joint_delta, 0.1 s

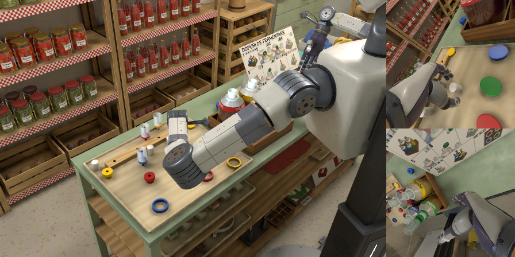R joints 72 41 -66 61 -73 98 -115, 576 -223 269, -58 75 -33, 37 -13 -92, 96, tips 15 -12 123, 21 106 124, 4 106 125, -13 107 122, -28 104 102. L joints 2 60 -20 99 58 -42 -2, 490 384 48, 0 0 -100, -94 34 0, 56, tips 15 -11 124, 23 -82 126, 6 -83 125, -10 -40 66, -21 -39 59. Torso joints 768. Base. Camera -549 753 963, 74 -30 -61, -37 -93 0

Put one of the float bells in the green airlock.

R500500500499500500500500 L500500500500500500500495t500495500i500504500m500505500r500500500l500500500 B500500500
